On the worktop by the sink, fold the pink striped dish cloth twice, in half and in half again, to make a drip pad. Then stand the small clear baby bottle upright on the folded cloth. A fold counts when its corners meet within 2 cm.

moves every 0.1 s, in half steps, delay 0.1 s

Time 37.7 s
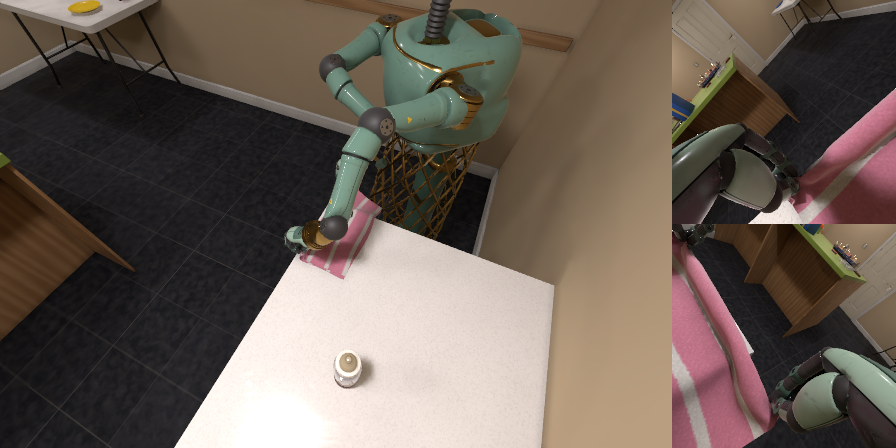C555 R509673407506599491401507513000t512541601i517545604m503547604e500609451 L477673350500600501592500461000t513464602i517453604m504455603e521597376

hold
hold
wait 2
L506498504
hold
hold
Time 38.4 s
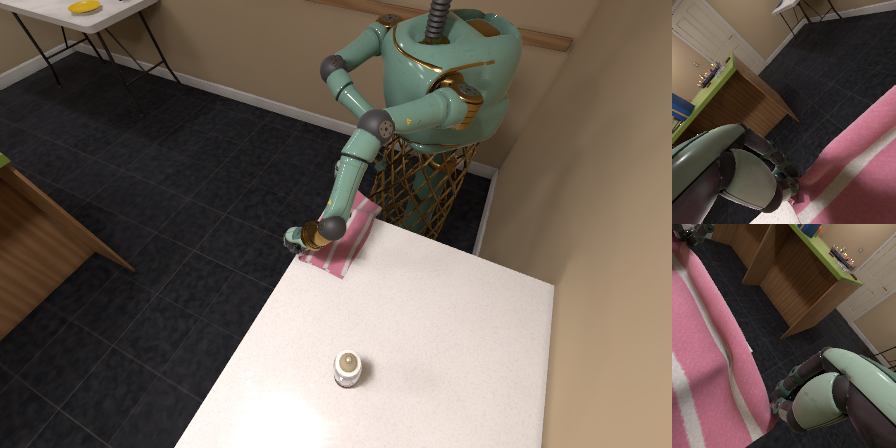C555 R508673407506599491401507513000t512541601i517545604m503547604e500609451 L477673350500600500592500461000t513464602i517453604m504455603e521597376

hold
Rt502507497i500493496m500497498 Lt502490496i500508497m499500500
Rt501494501i500503499m500505500 Lt500502500i501498500m499493502
Rt500480503i500514501m500514501 Lt500516502i501487501m500484502
Rt500475503i500518501m500516501 Lt500521502i500483501m500483502
Rt500479503 Lt500519502
Rt500489501
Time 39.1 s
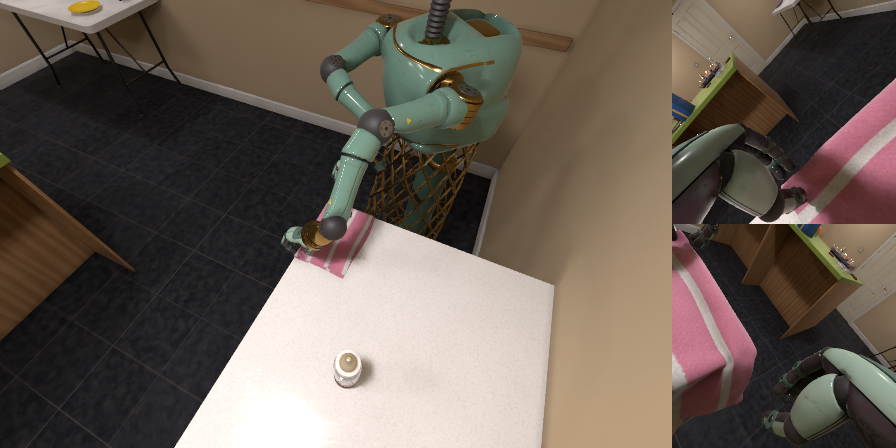C555 R509673407506599491401507513025t512522604i518559605m503560605e500609451 L477673350500600500592500461026t513478604i518440605m503440605e521597376

Lt500504500i500498500
hold
hold
hold
R501484504 L503484503
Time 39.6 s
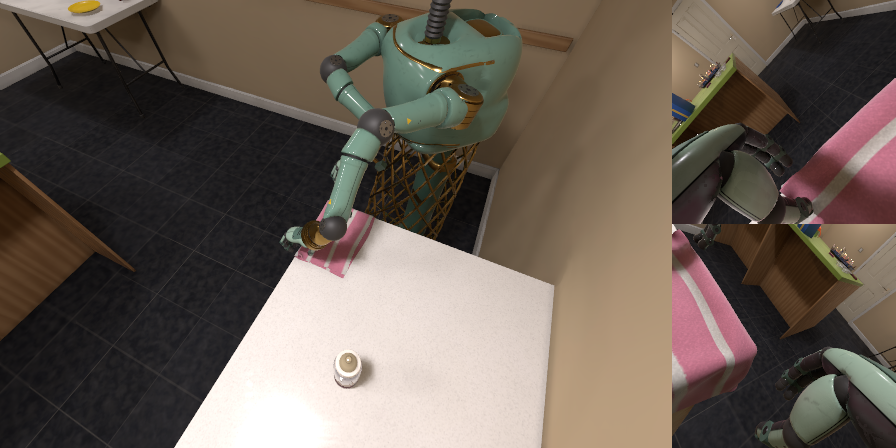C555 R509673407506599491401507513036t512515604i518564605m503563605e500609451 L477673350500600500592500461036t513485604i518436605m503436605e521597376

R501456504e496486501 L503456503
R501440502501498502500t500496500i500503500m500504500 L506438506500496500500t500504500i500497500m500496500
R499440498501490502500 L511438507500490500500
R497456492500480500500 L518454509500484500500i500497500
R495480487498470501500 L526480508500478500500
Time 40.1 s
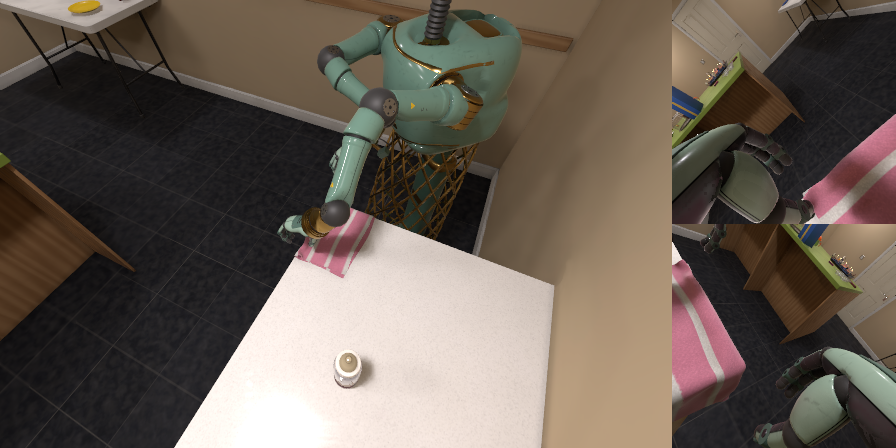C555 R508660406506599492400507506042t512512604i518567605m503567605e498602452 L479659351500600500595500468042t513488604i518434605m503433605e522585380

R492498484497464503500 L529498509500472500500
R492502484499464503500 L530502509500470500500
R492502484499464503500 L531502510498470501500
R492502484497462503500 L531502510498470501500
R492502484497462503500 L531502510500470500500
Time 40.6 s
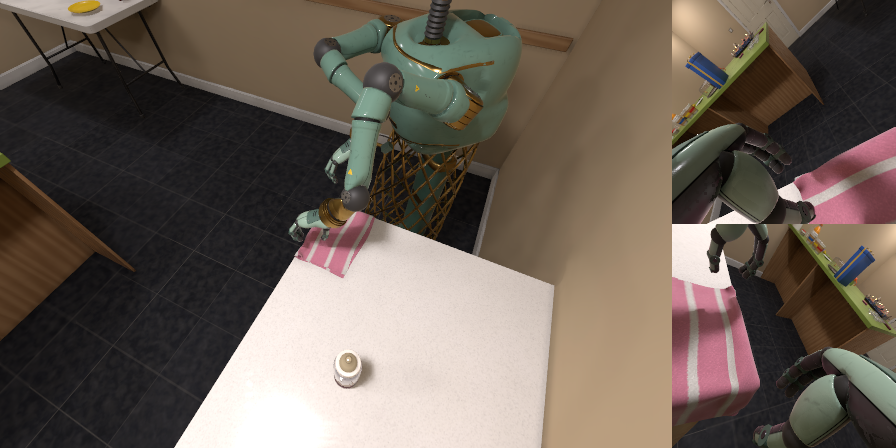C555 R506660401507599493403505475043t512511604i518567605m503567605e496600455 L486660352499600499600501492043t513489604i518433605m503433605e523579384

R492500484497464503500 L531500510500470500500
R490500484497464503500 L531500510500470500500
R492502484499464503500 L531502510501470502500
R492502484499464503500 L531502510500470500500
R492502484497462503500 L530504509500470500500
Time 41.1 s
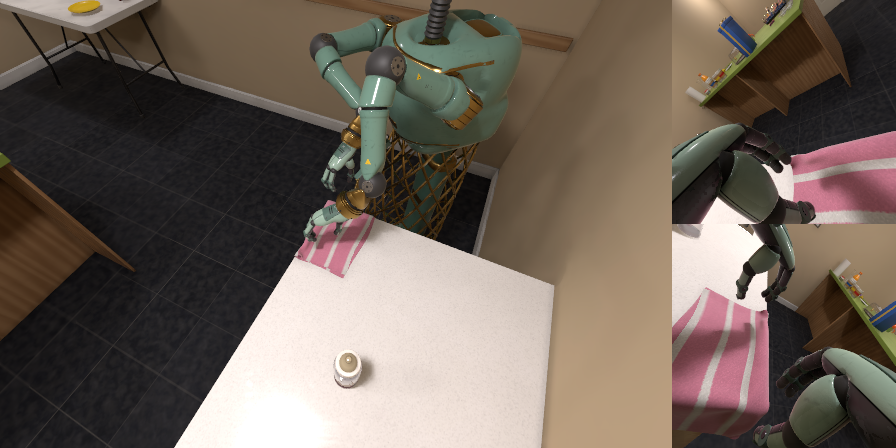C555 R503660396507600494418502443043t512511604i518567605m503567605e493599458 L494660354498600499598502521043t513489604i518433605m503433605e524574389

R492502484497462503500e490508514 L530502509498472501500
R493500486497464503500e490510514 L531502510498472501500
R493500486498464501500e493506511 L531502510500470500500
R492502484498464501500e496506506 L531502510500470500500e498498513
R492502482497464503500e497508503 L530502509500470500500e501494508
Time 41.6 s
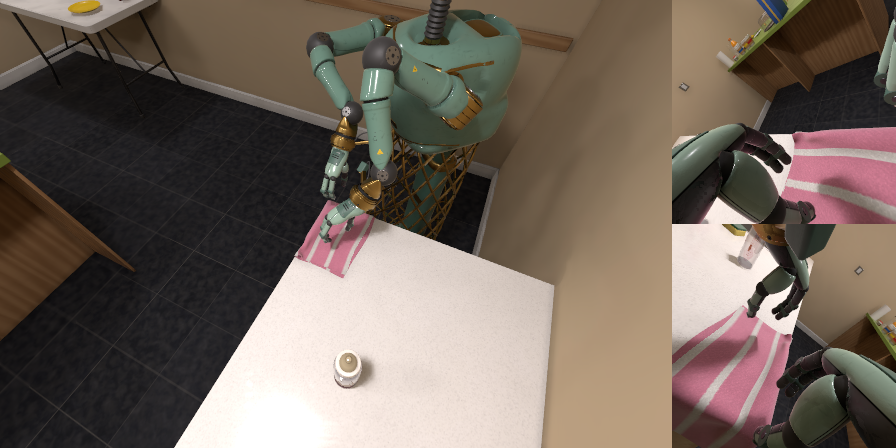C555 R501661390507600495443500418043t512511604i518567605m503567605e491600462 L502661356498600498588503548043t513489604i518433605m503433605e523574396

R492502484497464503500e499508503 L530502509500470500500e502494506
R493502486497462503500 L530502509499470503500e503494508
R493500486497462503500 L530500509498470501500e503494508
R492506482499468503500 L529508516500474500500e498502507
R490518478499476503500 L528522526500480500500e489516506
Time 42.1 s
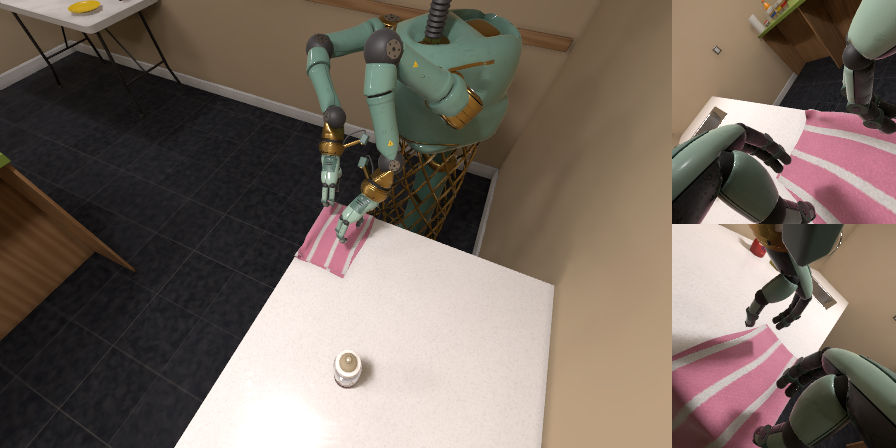C555 R498661385507600495475497403043t512511604i518567605m503567605e491601462 L509661357497600497571504571043t513489604i518433605m503433605e523572399

R490528476499486503500 L526532531500488500500e484526501
R488530479498494501500 L522536533e482530496
R493524486 L515528525e487524492
R499510496 L509512514
hold
